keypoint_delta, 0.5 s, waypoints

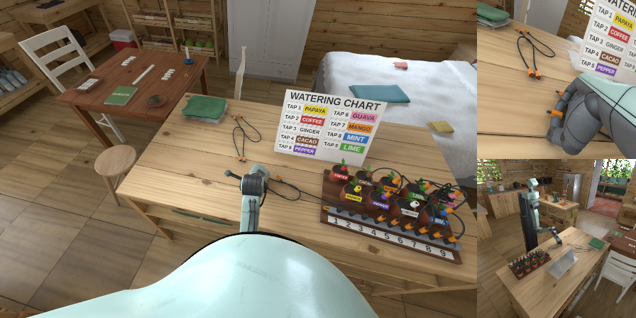R 54 758 453, -19 97 14, 56 -1 83, 2, tips 23 40 128, 24 69 130, 8 53 80, -13 50 71. Base. Camera 1575, 0 79 61, 100 0 0

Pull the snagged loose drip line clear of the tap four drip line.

R500500500502500504497500496t501509497i502491496m500500497r500502497 B500500500
